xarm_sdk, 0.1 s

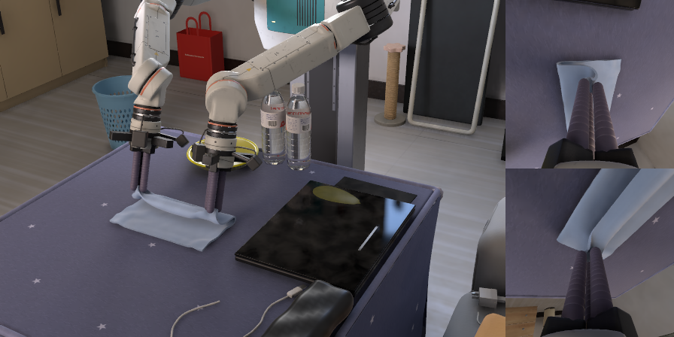R 849 -35 726, 33 0 -94, 8 100 2, 9. L 850 168 725, 33 0 -94, 91 26 32, 9. Camera 1870 901 1460, -76 -46 -46, -51 86 -4
right.set_servo_cartesian([848.8, -35.4, 726.3, 178.5, 19.1, 174.9])
right.set_gripper_position(66)
left.set_servo_cartesian([849.5, 167.9, 725.3, 161.4, 4.9, 104.0])
left.set_gripper_position(65)

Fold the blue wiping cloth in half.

right.set_servo_cartesian([863.6, -35.0, 715.5, 178.6, 20.6, 174.4])
right.set_gripper_position(33)
left.set_servo_cartesian([864.6, 168.5, 715.2, 160.0, 5.2, 103.9])
left.set_gripper_position(32)
